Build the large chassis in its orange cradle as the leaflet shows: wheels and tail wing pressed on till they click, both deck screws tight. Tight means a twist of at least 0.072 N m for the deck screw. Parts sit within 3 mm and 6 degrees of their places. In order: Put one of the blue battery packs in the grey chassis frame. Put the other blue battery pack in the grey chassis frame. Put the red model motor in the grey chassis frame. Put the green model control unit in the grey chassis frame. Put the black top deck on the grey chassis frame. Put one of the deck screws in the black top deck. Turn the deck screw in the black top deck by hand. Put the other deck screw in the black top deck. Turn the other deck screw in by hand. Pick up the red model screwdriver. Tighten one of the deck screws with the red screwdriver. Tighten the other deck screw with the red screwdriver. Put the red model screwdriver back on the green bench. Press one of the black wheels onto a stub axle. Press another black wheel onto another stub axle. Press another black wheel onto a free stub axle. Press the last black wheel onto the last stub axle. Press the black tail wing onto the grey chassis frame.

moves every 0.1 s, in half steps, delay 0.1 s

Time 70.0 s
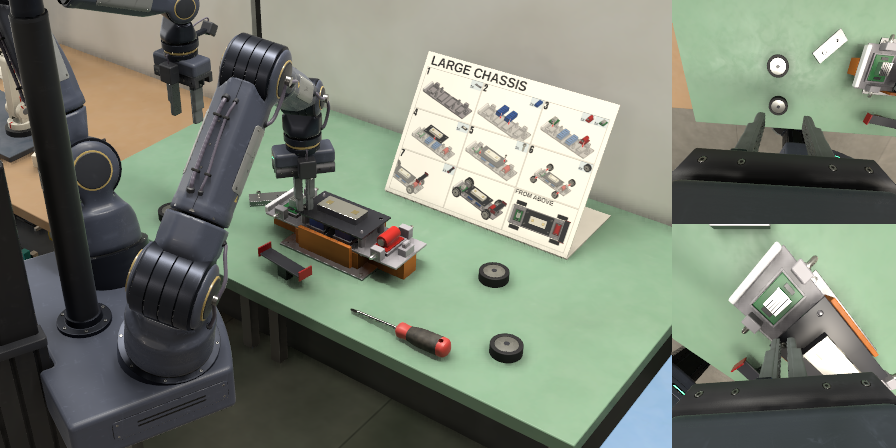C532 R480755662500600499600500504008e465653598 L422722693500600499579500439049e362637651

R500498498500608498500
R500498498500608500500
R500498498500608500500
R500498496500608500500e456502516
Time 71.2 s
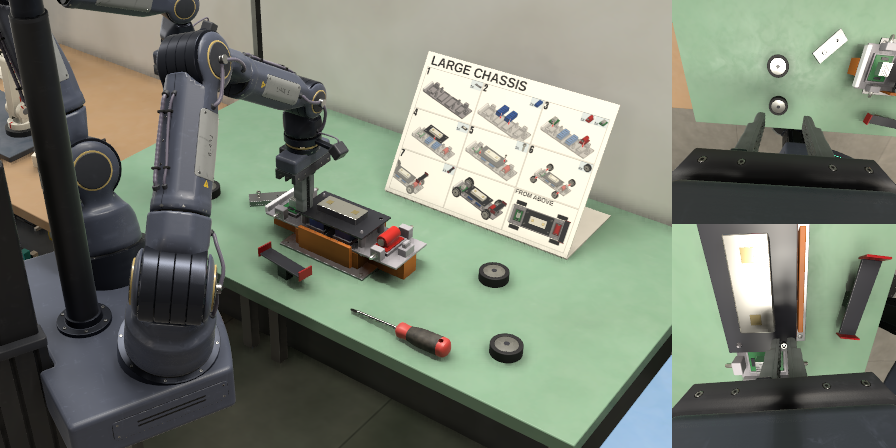C532 R480755662499600501436499423008e443656606 L422722693500600499579500439049e362637651

R500498496500606498500
R500498496500608500500
R500498496498608500500e460524520
R500498496498600500515
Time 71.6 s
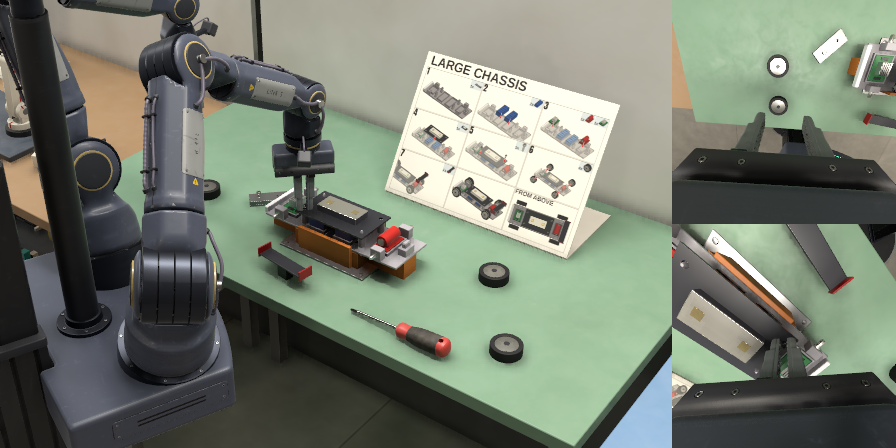C532 R481755662499600501400499493008e435659609 L422722693500600499579500439049e362637651

R500498496500564498506
R500498496500522498500
hold
hold
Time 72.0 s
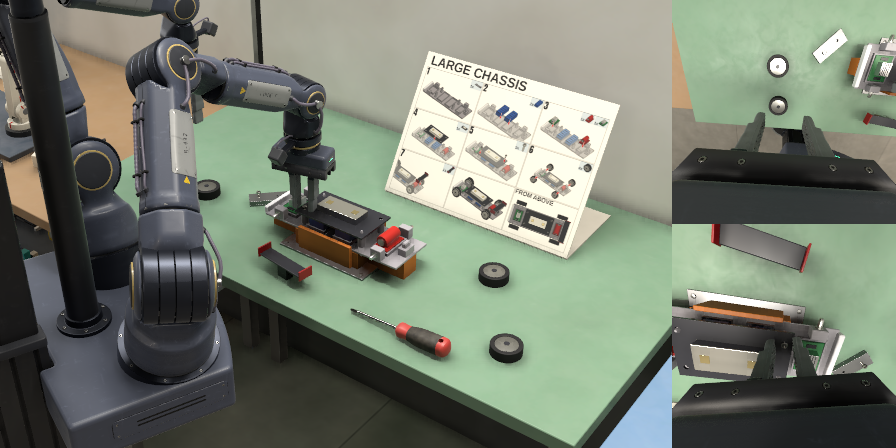C532 R480755661500600501408500540023e430662612 L422722693500600499579500439049e362637651

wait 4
R500498498
hold
hold
hold
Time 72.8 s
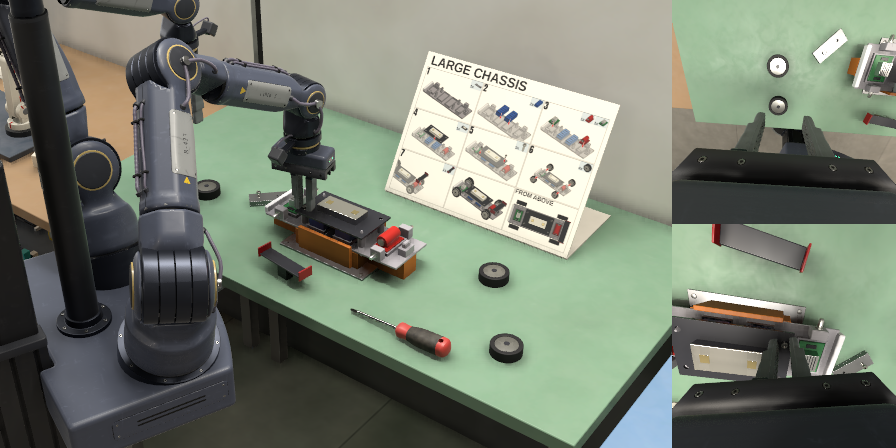C532 R481755662500600501408500540014e430662612 L422722693500600499579500439049e362637651

R498498496500456500500
R498498496500410500500
R500498498500394500500
R500498498500392500500
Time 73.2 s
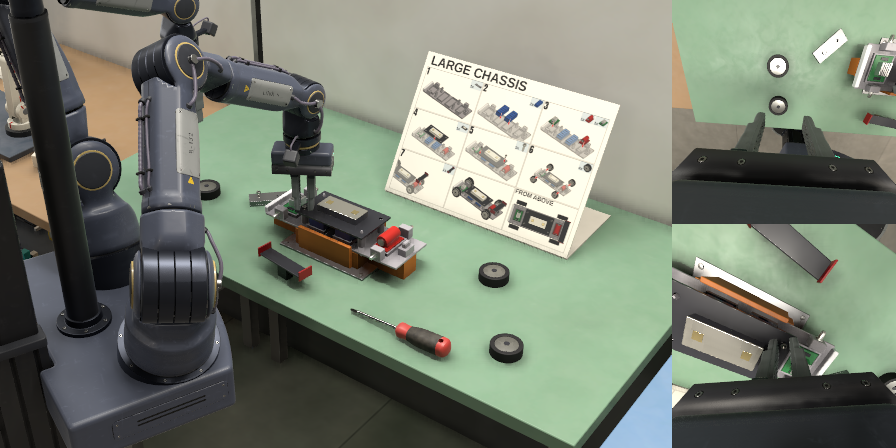C532 R480755662500600500400500498014e433660610 L422722693500600499579500439049e362637651

R500498498502396500500
R500498496500392500500
R500498496500394500500e532490488
R498498498500394502500
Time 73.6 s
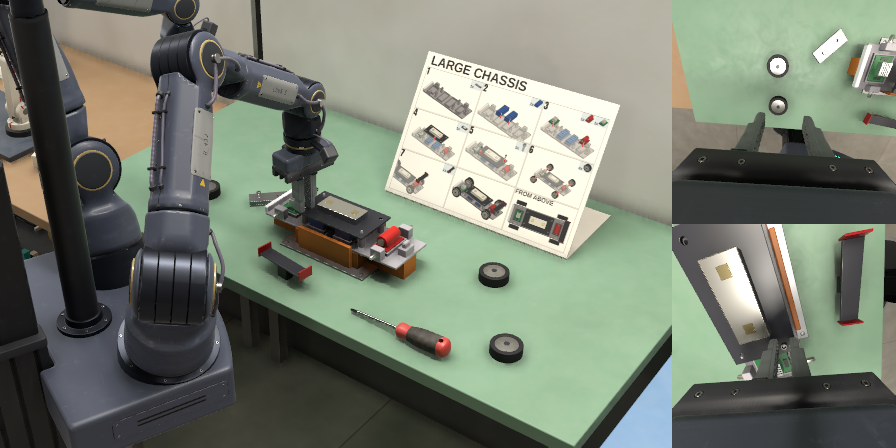C532 R481755662500600500439500421014e443655606 L422722693500600499579500439049e362637651

R498498498500392500500
R500498498500392500500
R500500498500394500500
R500498498500394500500
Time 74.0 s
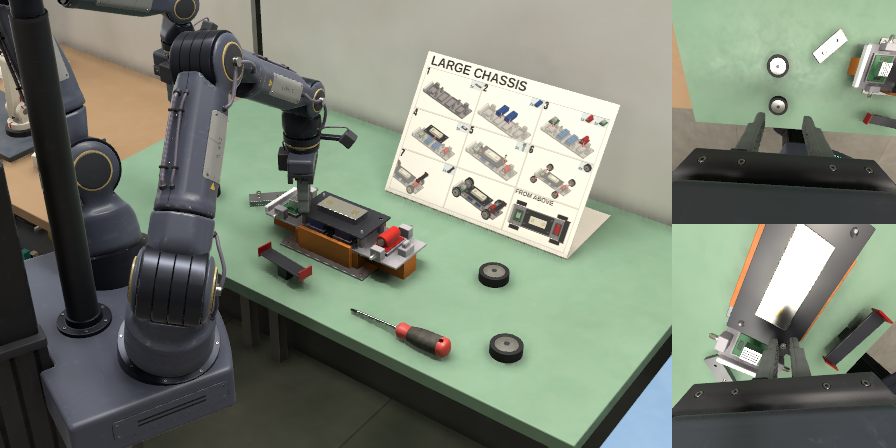C532 R480755662499600499506500400014e449654604 L422722693500600499579500439049e362637651

R500498496500396500500
R498498496500394500500
R500498498500394500500
R500498498500392500500
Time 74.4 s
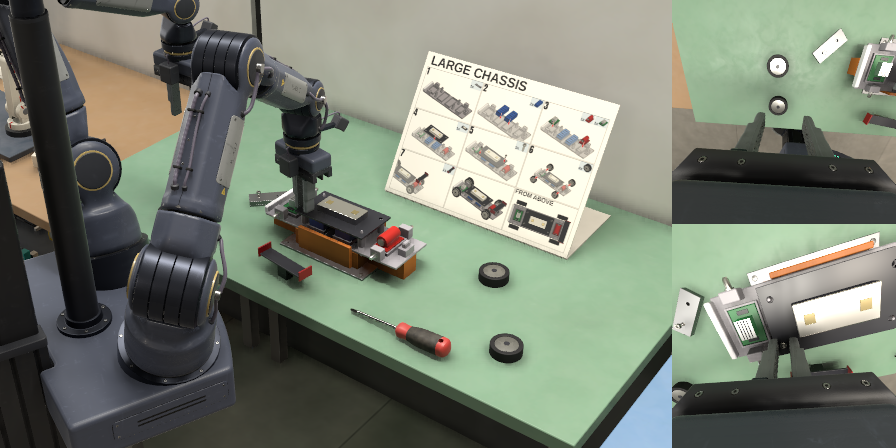C532 R480755662500600499576499435014e457653600 L422722693500600499579500439049e362637651

R500498498500396502500
R498498496500394500500e530504490
R498500498500392500500
R498500498500392500500
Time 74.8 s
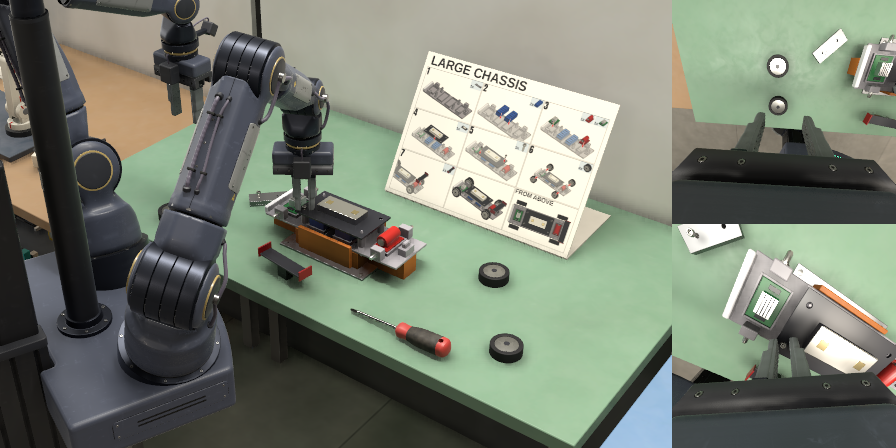C532 R479755662500600499598500519014e467654597 L422722693500600499579500439049e362637651

R500498498500394500500
R500498496500394500500
R500498496500392500500
R500500498500392500500
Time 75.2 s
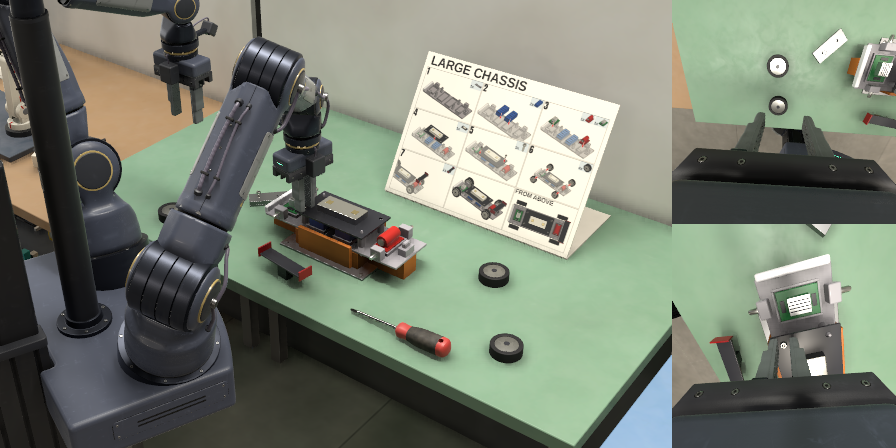C532 R480755662501600499564500577014e472655595 L422722693500600499579500439049e362637651

R500500498500392500500
R498498498500392500500
R498498498500392500500
R500498498502394500500
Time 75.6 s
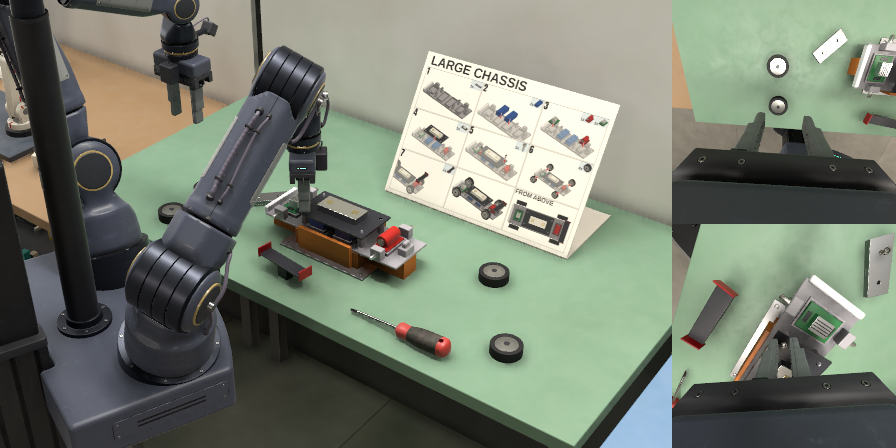C532 R480755661501600500489500599014e480658593 L422722693500600499579500439049e362637651

R500498498500392500500
R500498496500392500500
R498500498500394502500
R498500496500402502500
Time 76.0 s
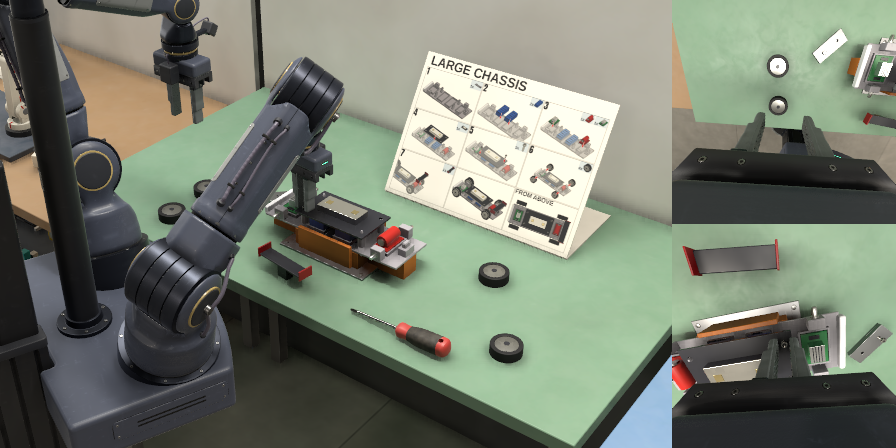C532 R480755661500600500415500553014e488663591 L422722693500600499579500439049e362637651

R500498498500436500500
R500498498500476500500
hold
R498500496502500500486
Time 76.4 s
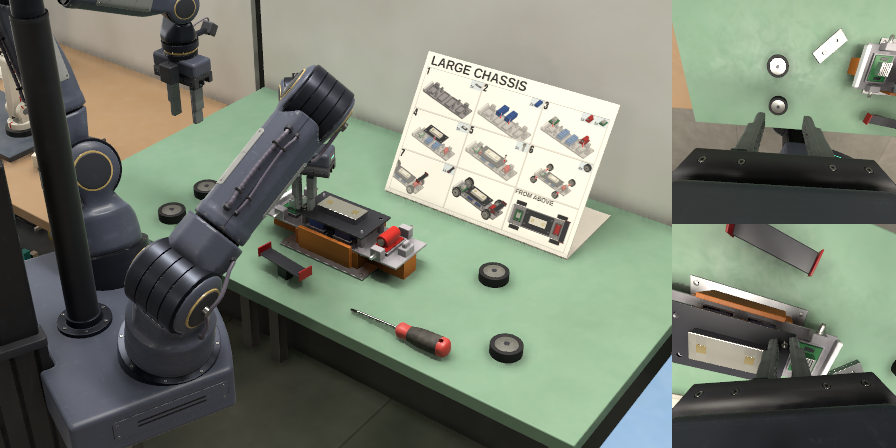C532 R480755662500600500404500526014e490665591 L422722693500600499579500439049e362637651

hold
R500498496500502500500
hold
R500498498
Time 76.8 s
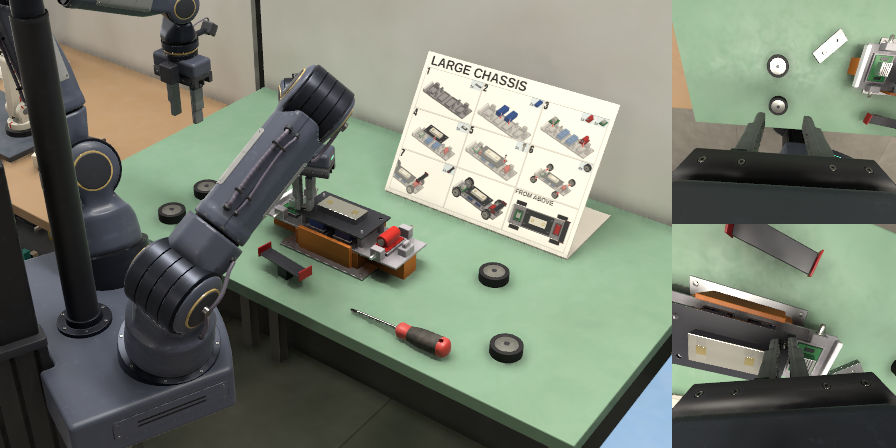C532 R480755661500600501404500527008e490665590 L422722693500600499579500439049e362637651

hold
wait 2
R500498498500544500500e482486504
R500498498500588500500
R500498498500606498500
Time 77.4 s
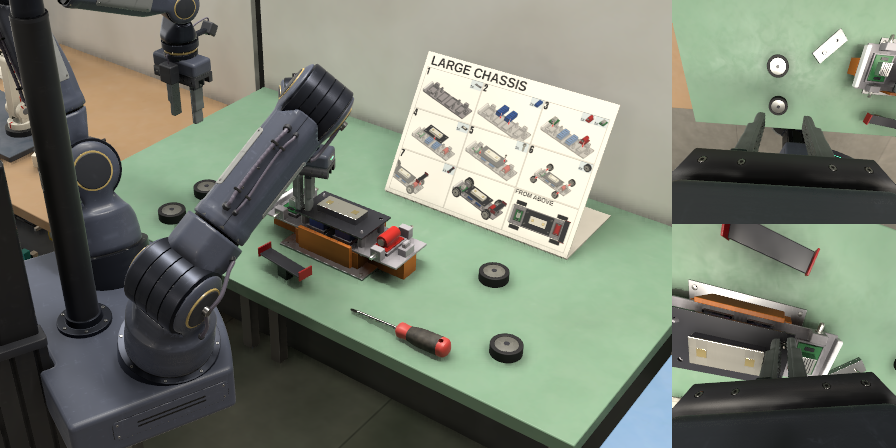C532 R480755661499600501408499538008e489664591 L422722693500600499579500439049e362637651

R500498498500606498500
R500498498500606498500
R500498498500606500500
R502498498500608500500
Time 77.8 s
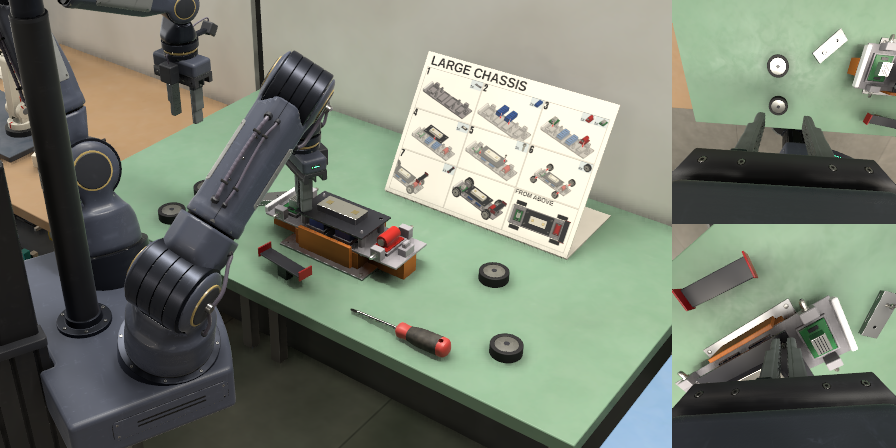C532 R480755661500600500463500593008e482659592 L422722693500600499579500439049e362637651

R502498496500608498500
R502498496500606498500
R502498496500608500500
R500498496500608500500
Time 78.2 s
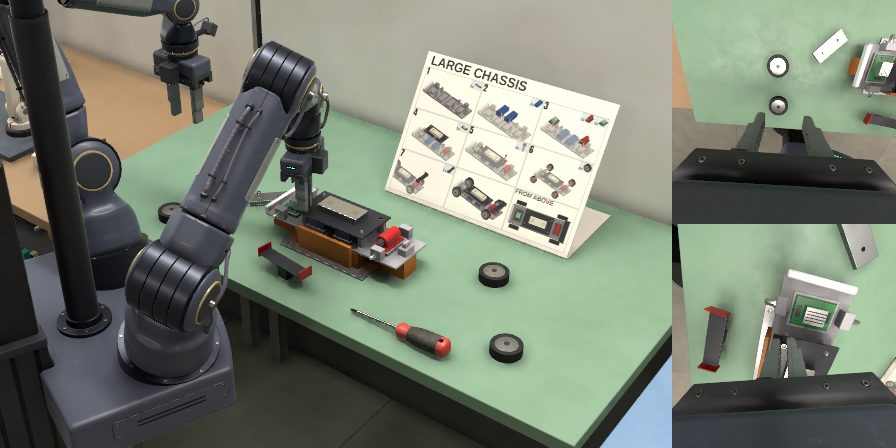C532 R479755662500600500550500587008e474656595 L422722693500600499579500439049e362637651

R500498496498608500500
R500498496498608500500
R500498496498606500500
R500498496500606498500
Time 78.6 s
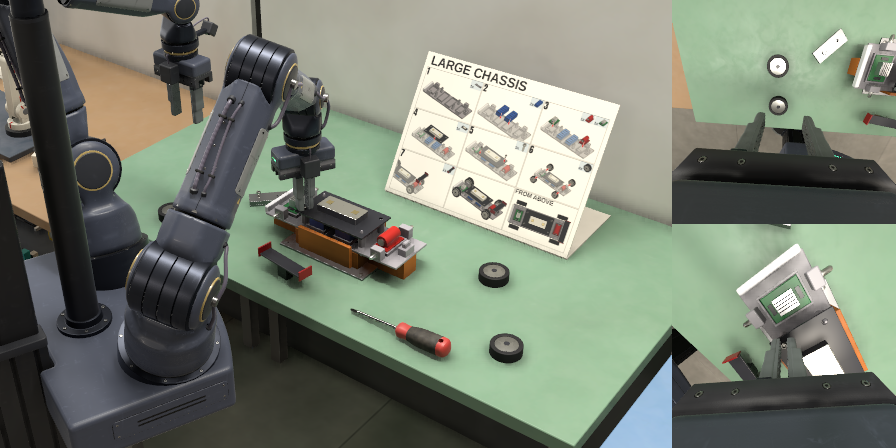C532 R480755662500600500597500524008e467654597 L422722693500600499579500439049e362637651

R500498496500606498500
R500498496500608500500e458496516
R500498496498608500500
R500498496498606500500
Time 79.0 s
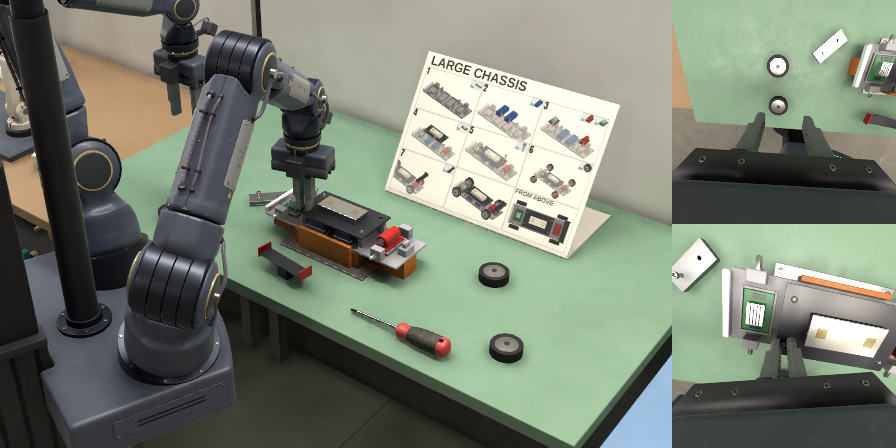C532 R480755663500600500589500455008e461653599 L422722693500600499579500439049e362637651

R500498496500606500500
R500498496500608500500
R500498496500608498500
R500498496500606498500
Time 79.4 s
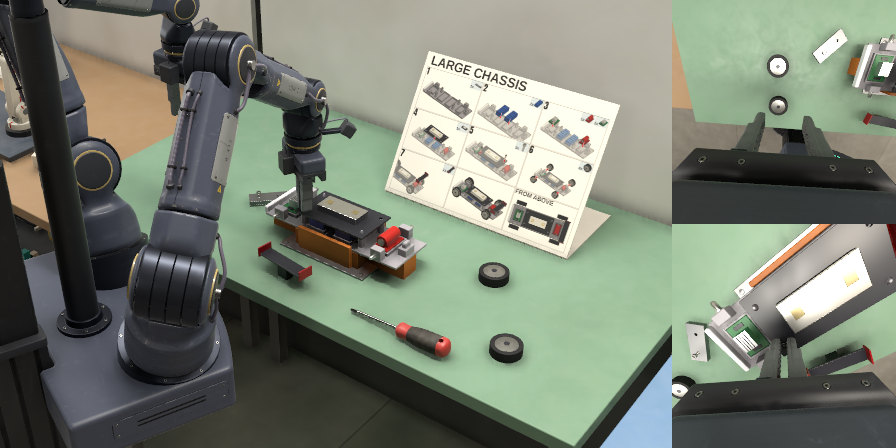C532 R480755663499600500520500402008e451653603 L422722693500600499579500439049e362637651

R498498496500606500500
R498498496500604500500
R498498496500606500500
R500498498500608500500e456518520
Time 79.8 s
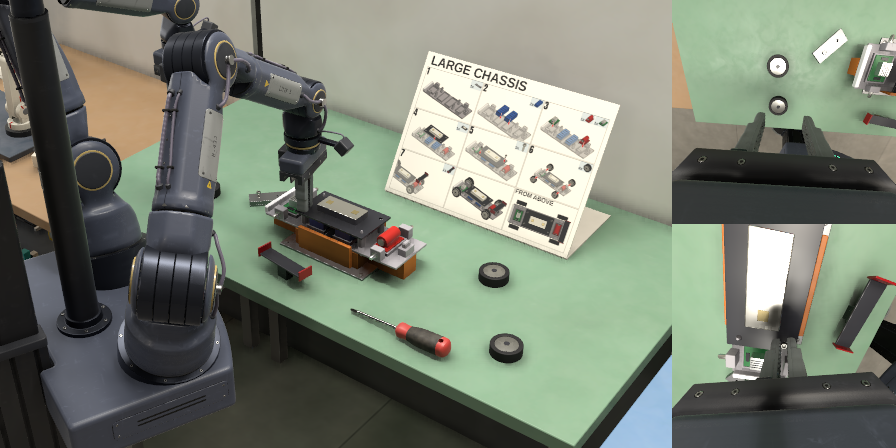C532 R481755662499600500444500417008e443655606 L422722693500600499579500439049e362637651

R500498498500606500500
R500498498498606498500
R500498498500604498500
R500498498500608500500
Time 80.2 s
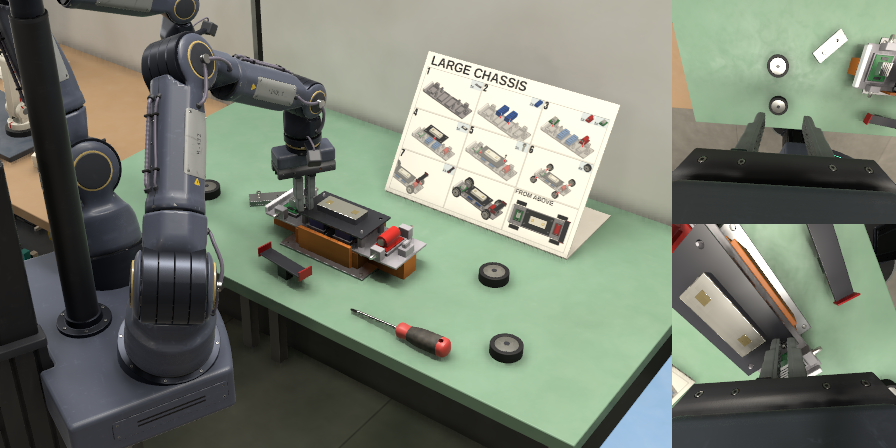C532 R481755662499600500404499473008e436658609 L422722693500600499579500439049e362637651

R500498496500600500515
R500498496500560498506
R500498496500522498500
hold
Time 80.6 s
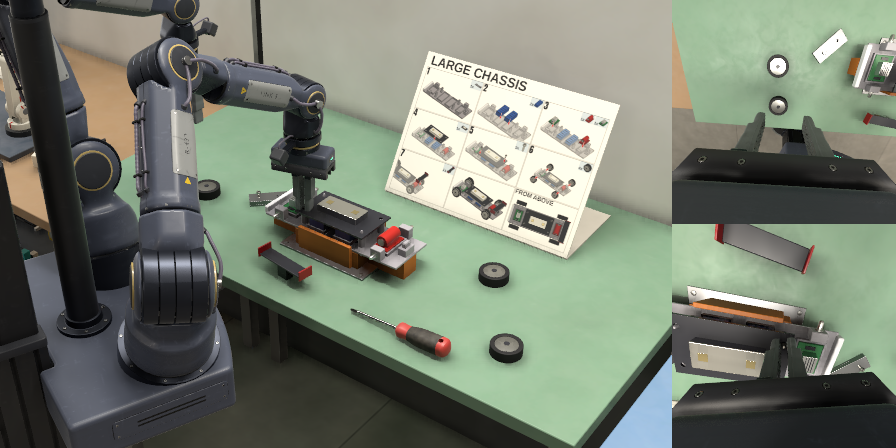C532 R480755661500600501408500538008e430662611 L422722693500600499579500439049e362637651

R500498498500500500500
hold
hold
hold
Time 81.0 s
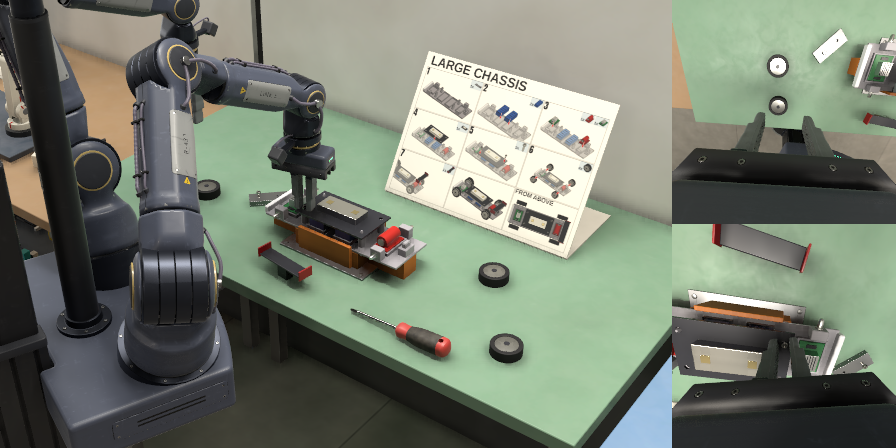C532 R481755661500600501408500540014e430662611 L422722693500600499579500439049e362637651

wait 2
R498500498500456500500
R498500498500410500500
R500498498500392500500
R500498496500392500500
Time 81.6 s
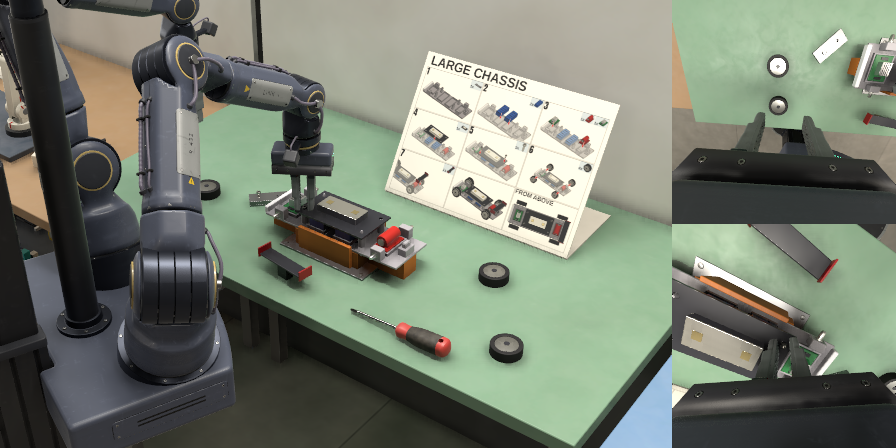C532 R481755662500600500401500488014e435659609 L422722693500600499579500439049e362637651

R500498496500394500500
R500498496500394500500e532486486
R500498498500392500500
R498498498500394502500
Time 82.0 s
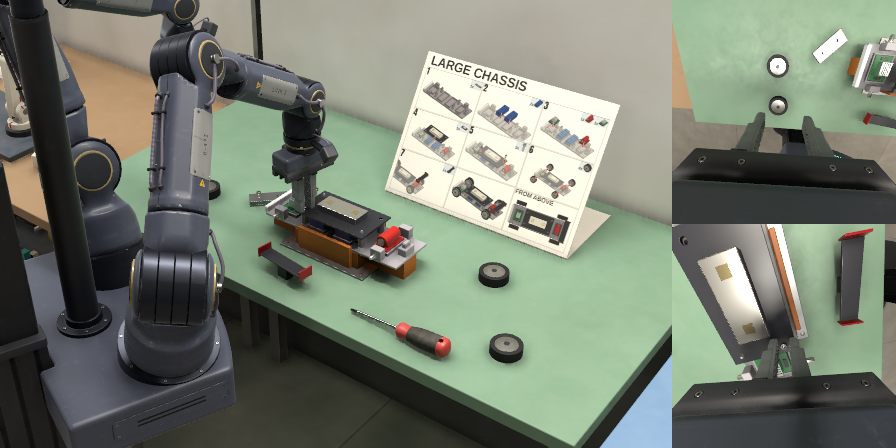C532 R481755662500600500431500427014e441656607 L422722693500600499579500439049e362637651

R500498498500392502500
R500498498500394500500
R500498498500394500500
R498498496500394500500
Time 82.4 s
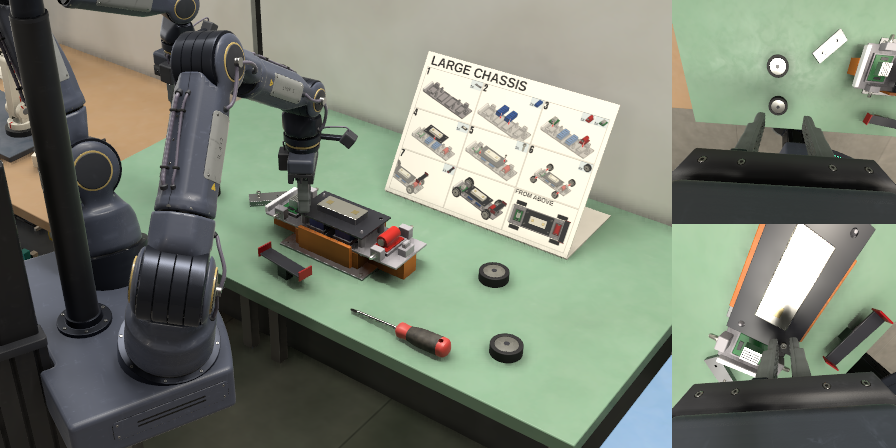C532 R480755662500600499504499400014e449654603 L422722693500600499579500439049e362637651

R500498496500392500500
R500498498500392500500e532498488
R500498498500394502500
R498498498500392502500
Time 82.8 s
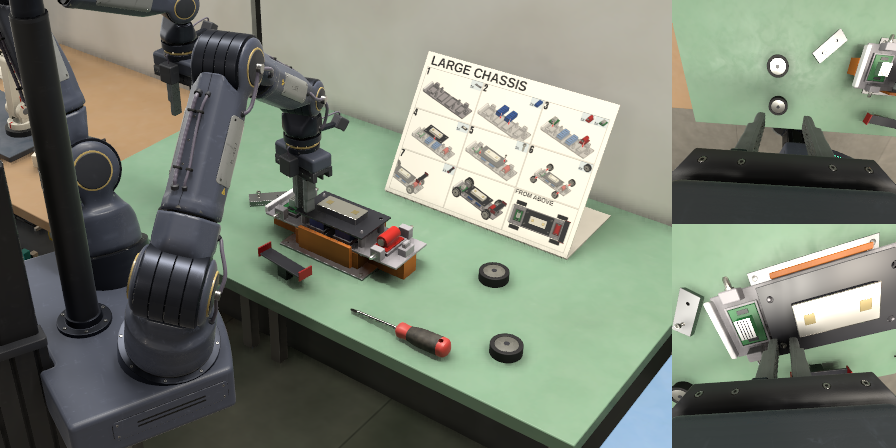C532 R480755662500600499581500442014e459653600 L422722693500600499579500439049e362637651

R500498496500392500500
R500498496502396500500
R498500496500394500500
R500500498500394500500
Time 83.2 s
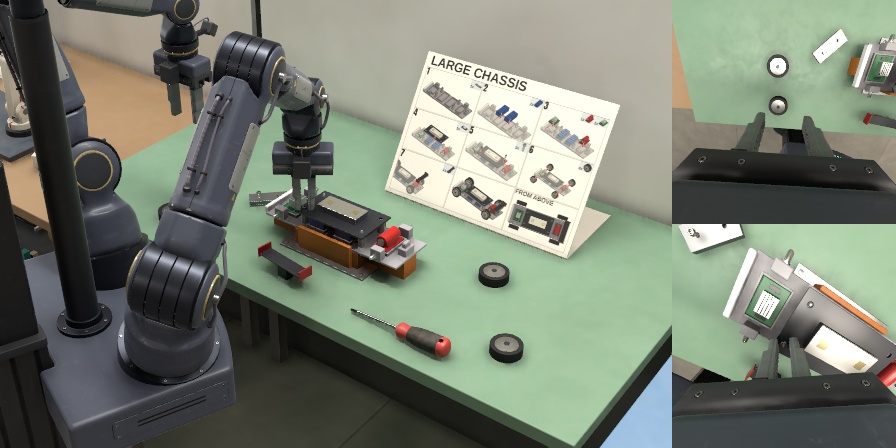C532 R480755662500600499600500509014e465653597 L422722693500600499579500439049e362637651

R500498498500396500500
R500498498500394500500
R498500498500394500500
R498500498500394500500
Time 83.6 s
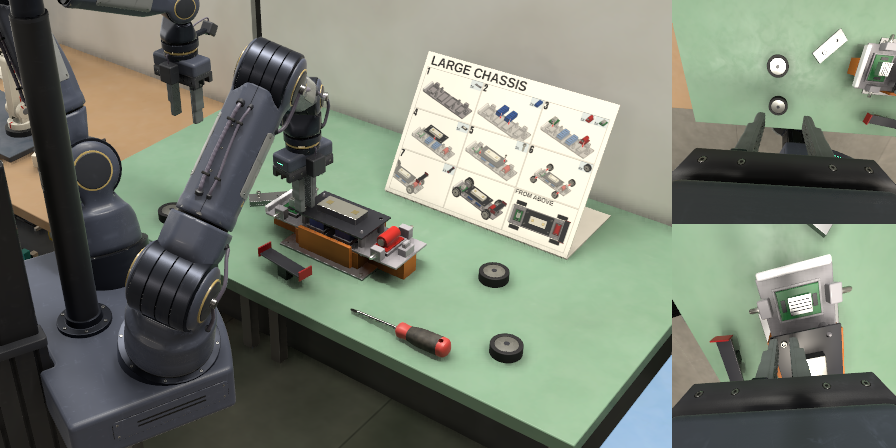C532 R480755662501600499555500584014e475656595 L422722693500600499579500439049e362637651

R500498498500394500500e526510492
R500498498500392500500
R498498498502394500500
R500500496502394502500
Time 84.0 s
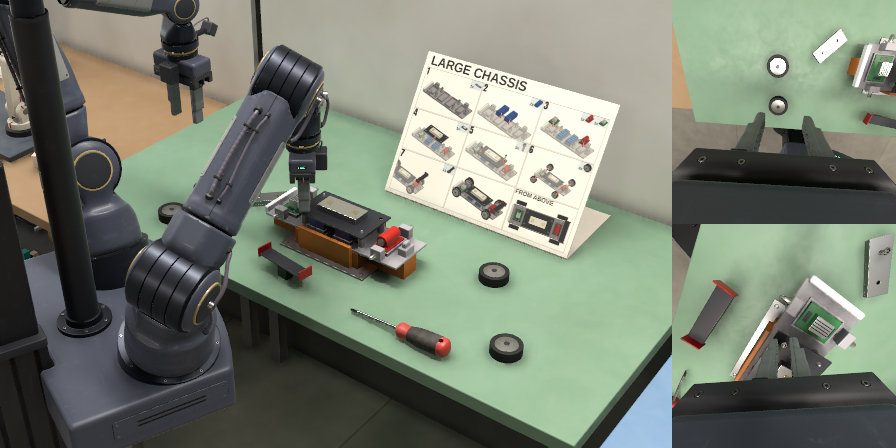C532 R480755662501600500488500599014e479658593 L422722693500600499579500439049e362637651

R500498496500394500500
R500498498500392500500
R498498498500392500500
R500500496500400500500
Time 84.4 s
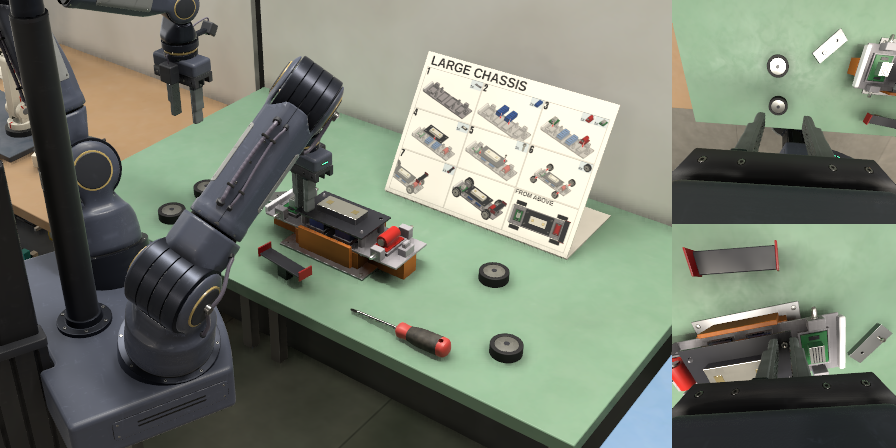C532 R480755661500600500421500561014e486662591 L422722693500600499579500439049e362637651

R500500498500436500500
R500498498500476500500
R498498498
R498498496502500500486
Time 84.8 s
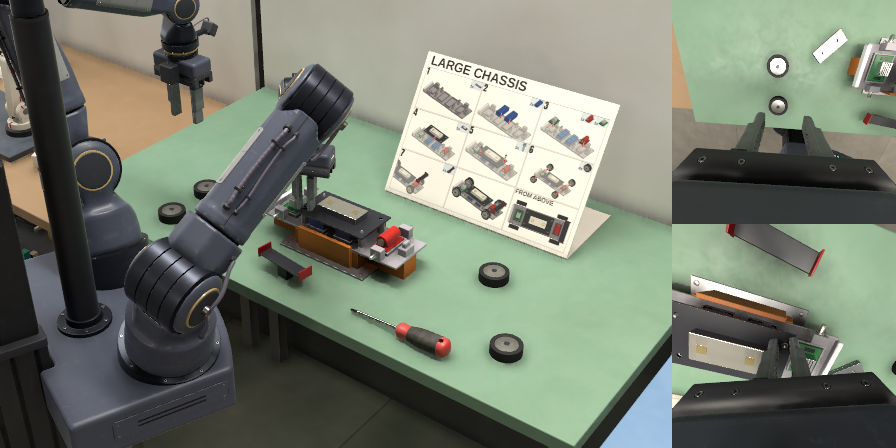C532 R481755662500600500404500526014e490664591 L422722693500600499579500439049e362637651

hold
R500498498500502500500
hold
hold
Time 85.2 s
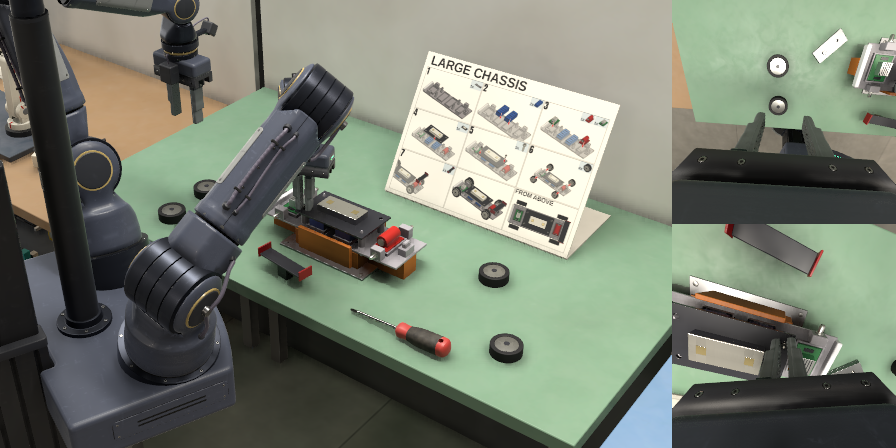C532 R480755661500600501404500527008e490664590 L422722693500600499579500439049e362637651

hold
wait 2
R500500498500544500500
R500500498500590500500
R500500498500608500500
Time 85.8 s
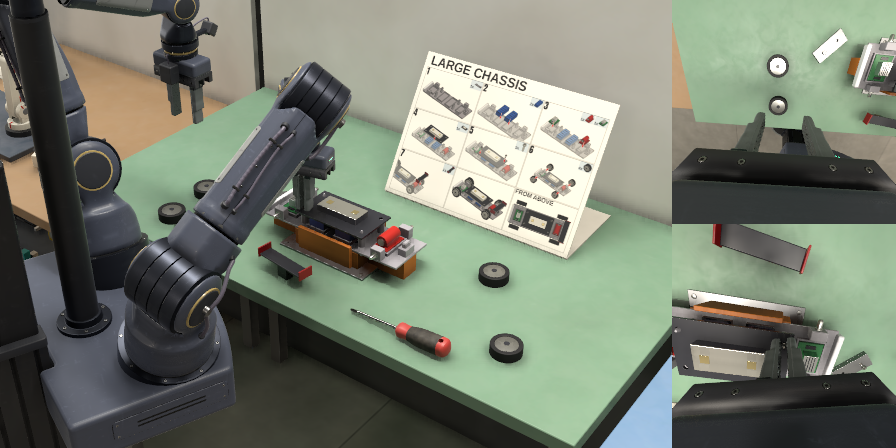C532 R480755661500600500412500548008e489664591 L422722693500600499579500439049e362637651

R500500498500608498500
R502500498500608498500
R502500498500610498500
R502500496500608500500
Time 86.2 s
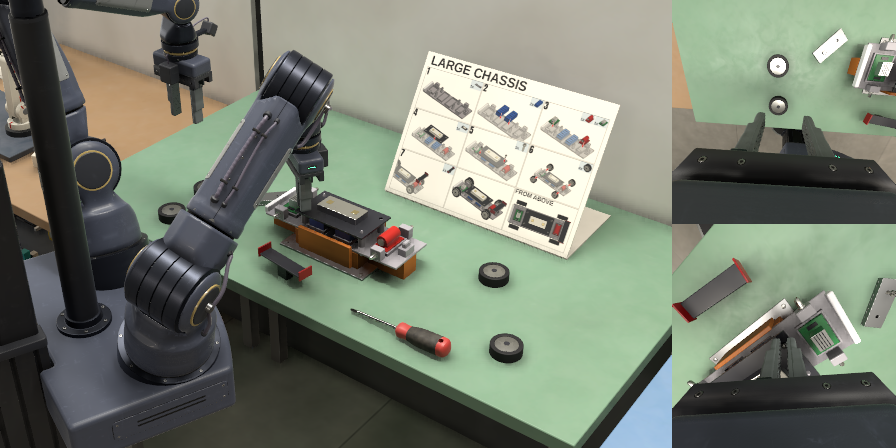C532 R480755662500600500475500597008e483660592 L422722693500600499579500439049e362637651

R502498496500608500500
R502498496500610498500
R502498496498608498500e458486514
R500498496498610500500
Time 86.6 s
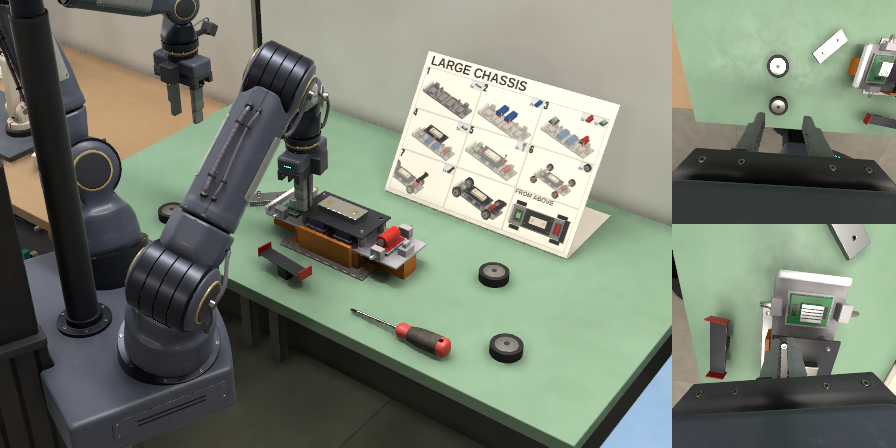C532 R479755662500600500553500585008e476656594 L422722693500600499579500439049e362637651

R500498494500608500500
R500498494500608498500
R500498494498608500500
R500498494498608500500
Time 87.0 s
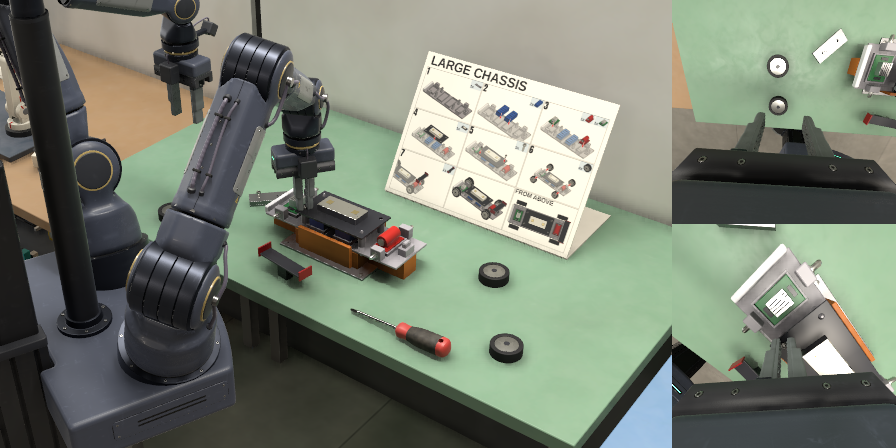C532 R480755663500600500599500510008e466654597 L422722693500600499579500439049e362637651

R500498494498610500500
R500498494498610500500
R500498494498608500500
R500498496500610500500
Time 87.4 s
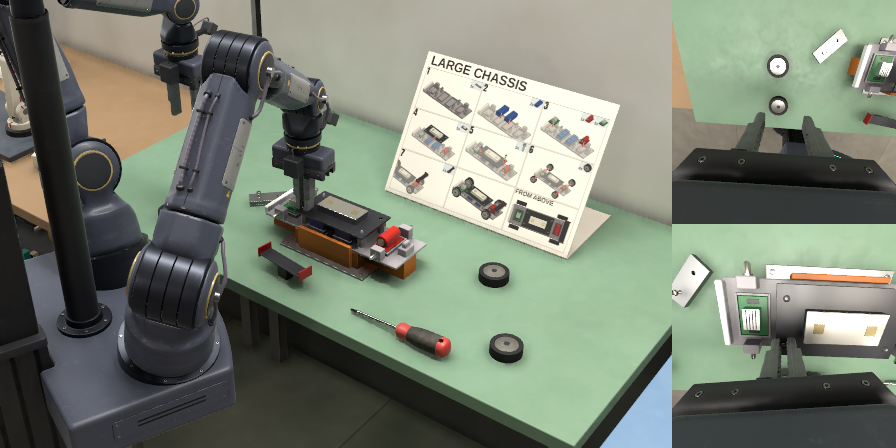C532 R480755663499600500575500434008e459653600 L422722693500600499579500439049e362637651

R498498496500610500500e454502518
R498498496498608500500
R498498496498610500500
R498498496500610498500
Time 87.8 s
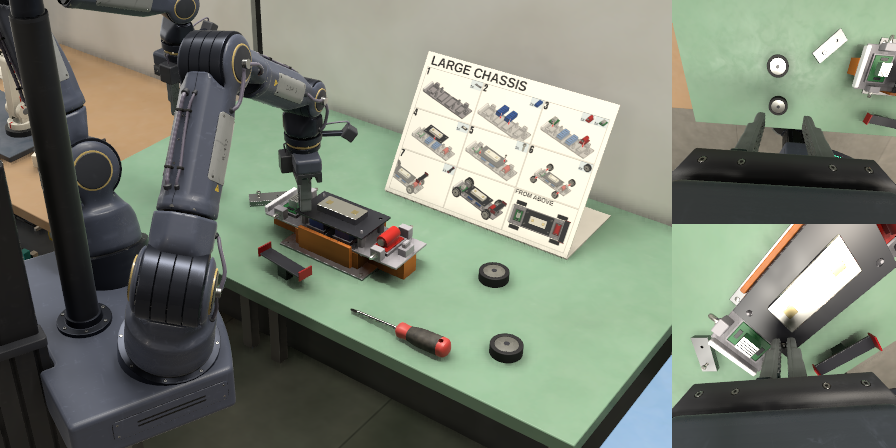C532 R480755662499600500513500401008e452653602 L422722693500600499579500439049e362637651

R498498498500606498500
R500498498500608500500
R500498498500608500500
R500498498500608500500
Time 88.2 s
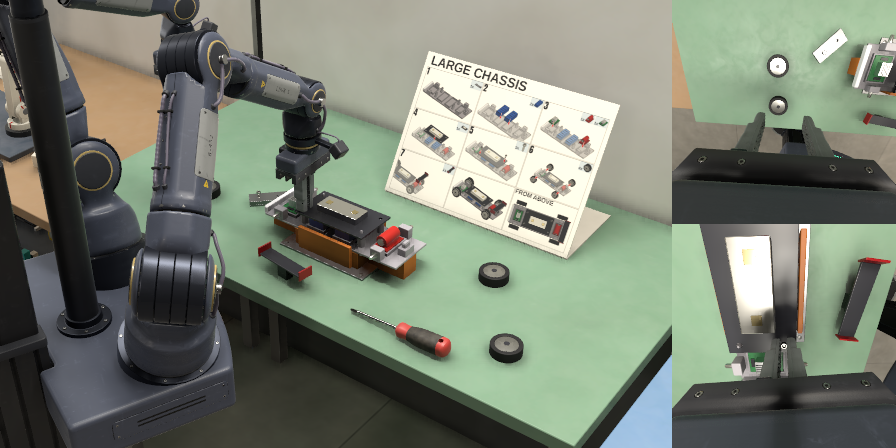C532 R481755662499600500438500422008e444655606 L422722693500600499579500439049e362637651

R500498498500610500500
R500498498500610498500
R500498498500610498500
R500498498500610498500e460524518
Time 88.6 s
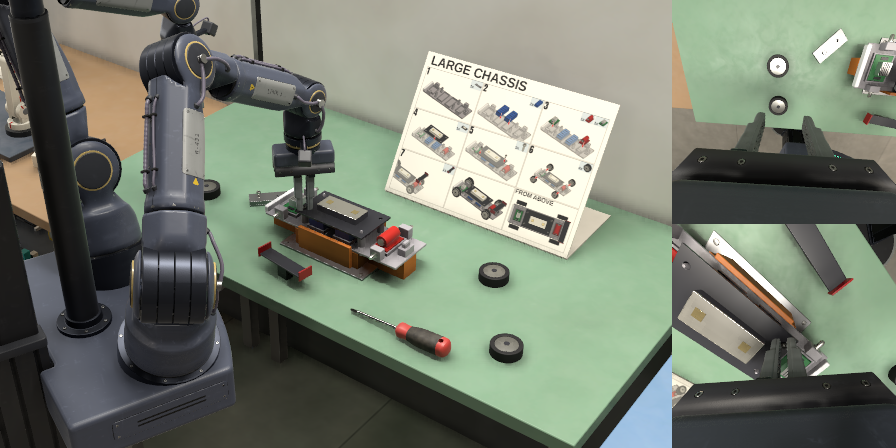C532 R480755662499600500400500493008e436658609 L422722693500600499579500439049e362637651

R502498498500602500500
R502498498500564498500
R502498498500522498500
hold
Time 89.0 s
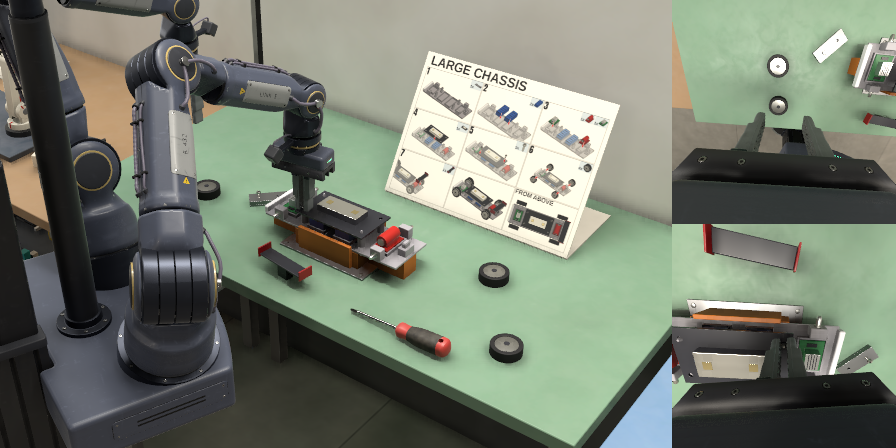C532 R480755661500600500413500549008e430663612 L422722693500600499579500439049e362637651

R502498498502500500500
hold
hold
R502498498500500498514
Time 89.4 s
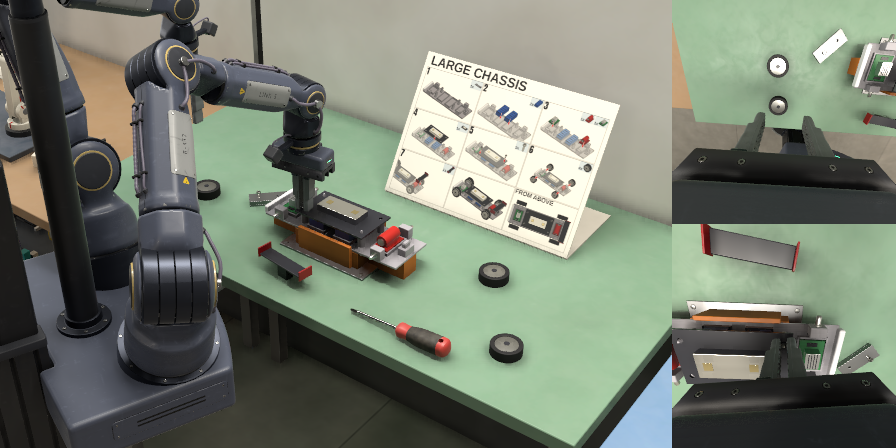C532 R480755661500600501413499549008e430662612 L422722693500600499579500439049e362637651

R502498498500500498512
hold
hold
hold
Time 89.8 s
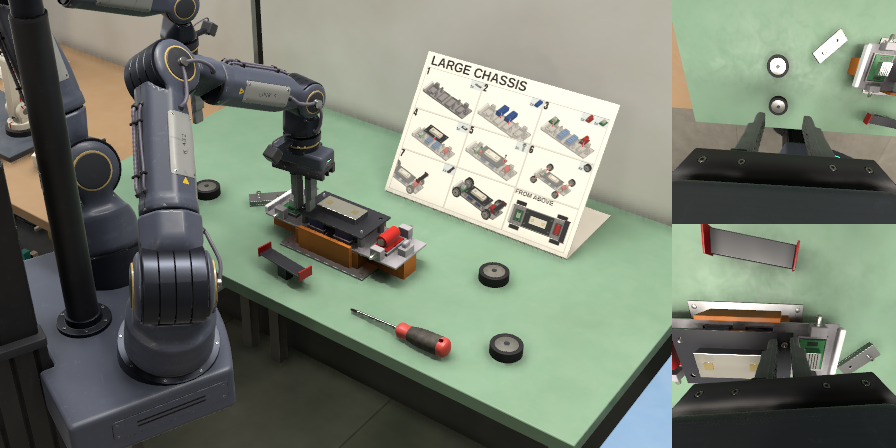C532 R481755662500600500413500550020e430663612 L422722693500600499579500439049e362637651

hold
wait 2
R490482508500486500500 L478498510
R482466520500468500504 L452498524
R470474538500448500500 L432498534
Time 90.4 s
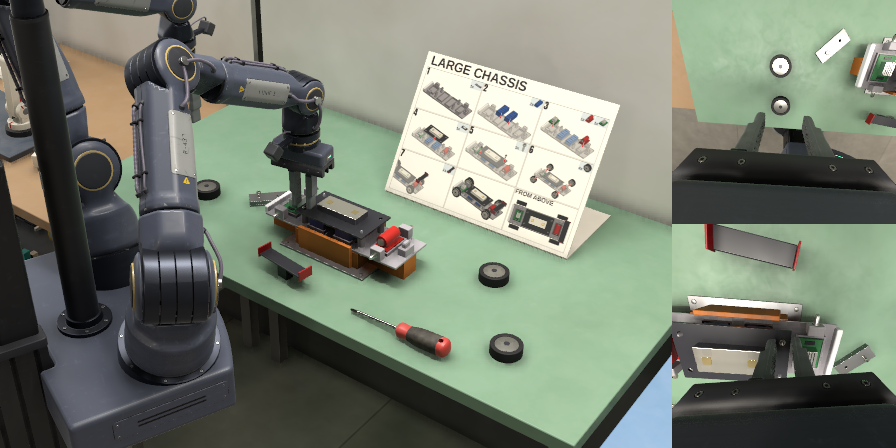C532 R479752663501600500410500543020e429662612 L419722695500600499579500439049e361637651

R462492550500432502500 L422498538
R456502560500422500500 L412498544
R452504566500416500500e506526522 L404498548
R452504566502416500500e506532524 L404500548
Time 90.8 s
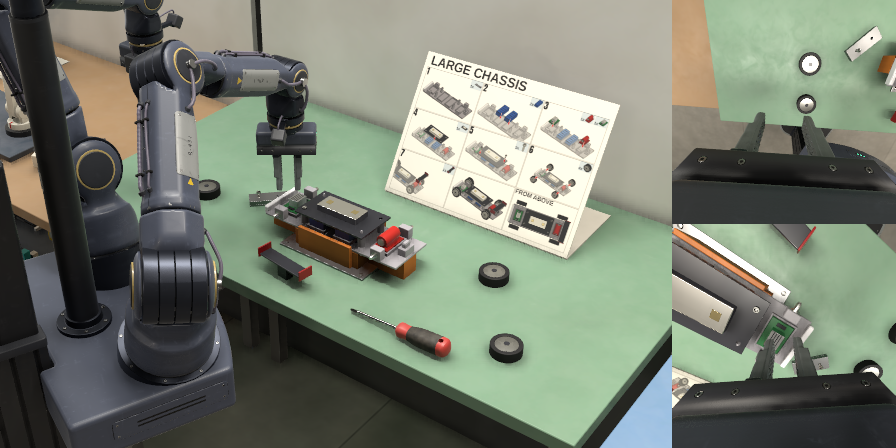C532 R471751675500600500400500493024e431663613 L402722704500600499579499439049e357638646

R452504566502414502500 L402498550
R452506564500416502500 L412498546
R456508560500420500500 L424498540
R460524552502430500500 L438498532
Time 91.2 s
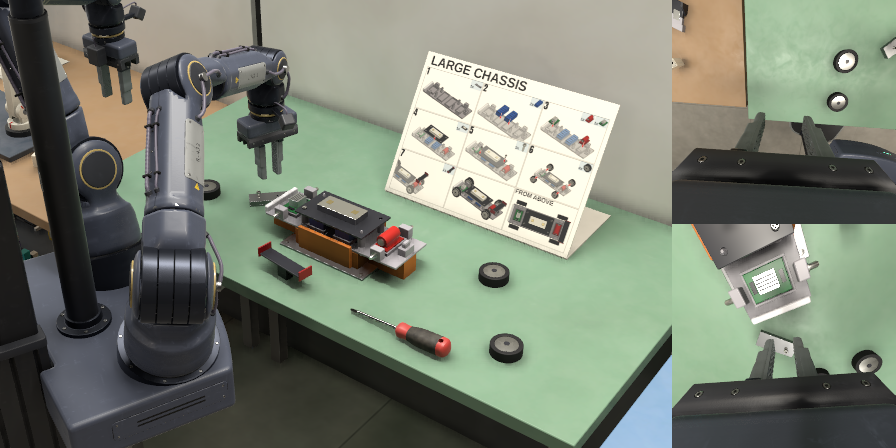C532 R461752690499600500424499435024e434671618 L382722715500600499579499439049e358637644

R466536540502444500500 L450498524
R478542524502466500500 L472498512
R492540510500486500500
R498524500
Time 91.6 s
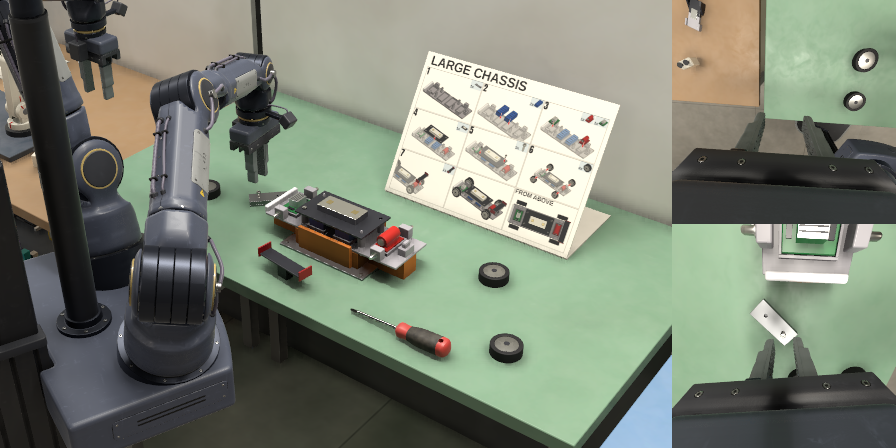C532 R455761698500600500452500412024e435682624 L373722719500600499579500439049e361637647

L500498496
R498498498
hold
hold
